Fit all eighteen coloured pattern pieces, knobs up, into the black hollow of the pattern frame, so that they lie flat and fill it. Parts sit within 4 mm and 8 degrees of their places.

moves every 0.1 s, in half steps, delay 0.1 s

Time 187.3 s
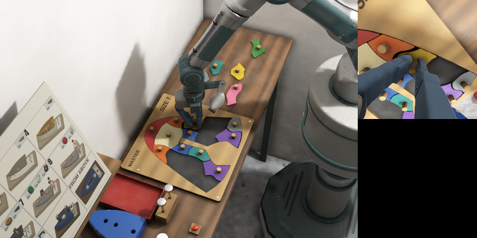C551 R503832509505600502600495506013e558692513

R497498500500498500500
R499498501500498500500
hold
R500496500499498501500
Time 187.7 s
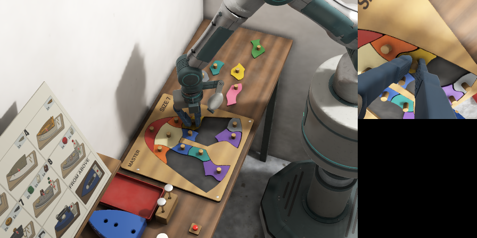C551 R502833509505600502600495508013e557693513

R500496500
hold
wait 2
R501500501
R501502501500500500514
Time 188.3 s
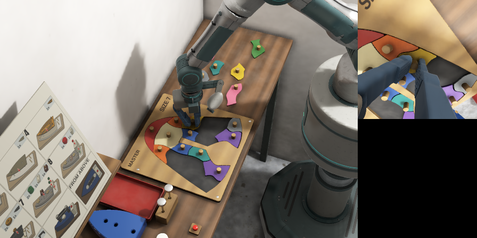C551 R502832509505600501600495509013e557692513

R501500501500500500507
R501498501
hold
hold
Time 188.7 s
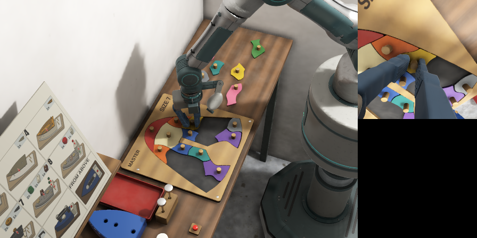C551 R502833509505600501600495509023e557693513

R504496501
R507492501
R507484501
R506476500
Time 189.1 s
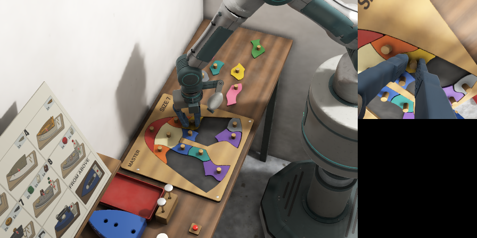C551 R502833509505600501600495509020e557692513

R503470497
R501470499
R500482500
hold
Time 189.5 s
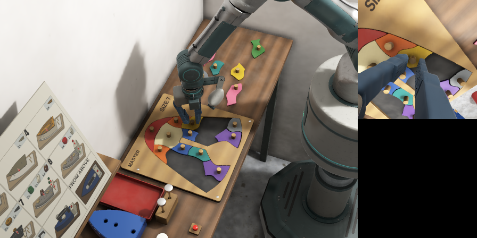C551 R502827509505600501600495509020e560689513

R503498500
hold
R503496503500500500505
R501490510500504500500
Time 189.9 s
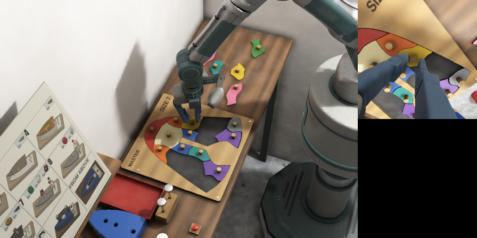C551 R502827509505600501600495508020e560689513

R503486517500508500500
R506488531500514500497
R507494544500522500500
R506496554500528500500
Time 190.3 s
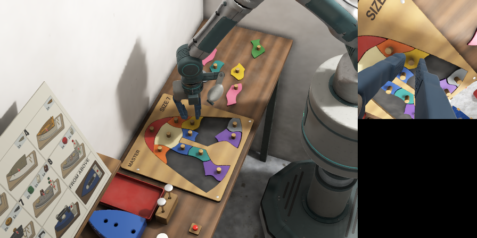C551 R503825512505600501600495502025e561688515

R507496561500532500500
R510496561500534500500
R510498558500534500500
R509500559500534500500
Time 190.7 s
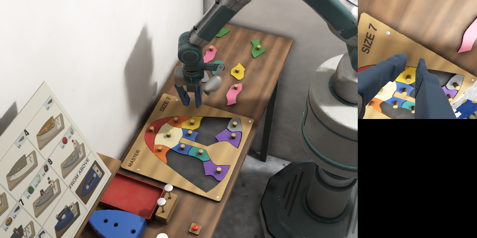C551 R504825525505600500598495479022e562687522

R510500564500532500500
R513498564501532501500
R516496561501534501500
R515496559500534500500
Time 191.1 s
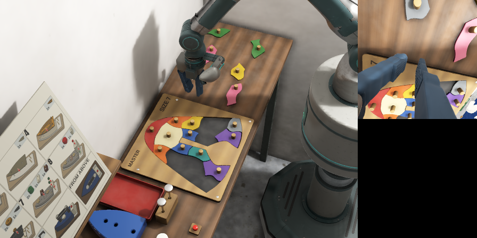C551 R506825538505600498589495455022e563687530

R512496559500532500500
R512496559500532500500
R515496556500532500500
R514498551501530501500
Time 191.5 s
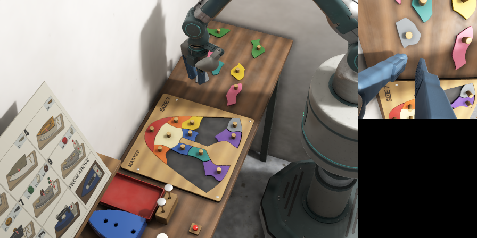C551 R508825551504600496575494434022e565687537

R513498544503526500500
R509502531501518499500
R506506520500510500500
R503512508
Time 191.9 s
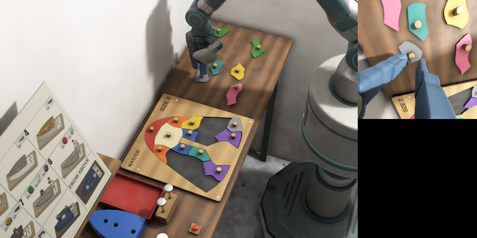C551 R511825561504600496561494421022e566687543

R503516503
R501514499
R501508499
R501504499
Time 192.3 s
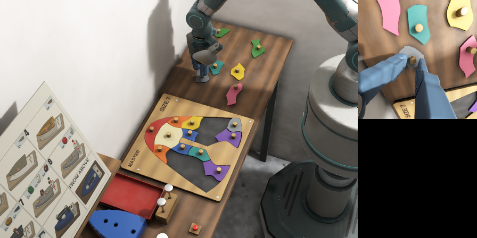C551 R511829562503600496559494420022e564689544

R503502500
hold
hold
R501498499
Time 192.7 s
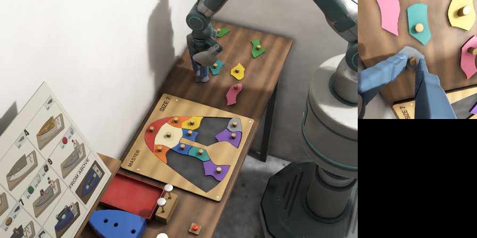C551 R511830562503600496559495420022e564690544

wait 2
R503500500
R503504500
R503506500
R500508500
R500508500
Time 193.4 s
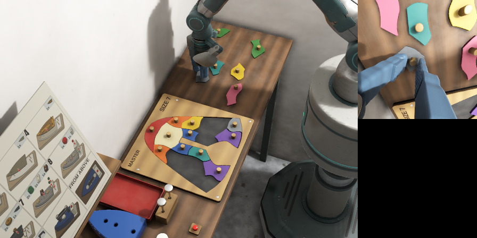C551 R511831562503600496559495420022e563690545

R501508499
R501508499
R501508499
R501506499
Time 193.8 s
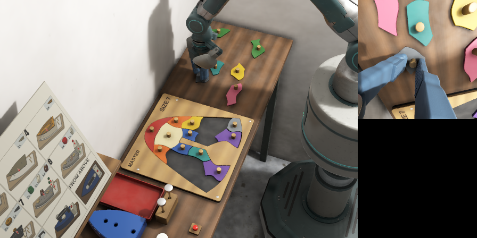C551 R511833562503600496559495420022e562692545

R501504499
hold
R503500500
R503500500
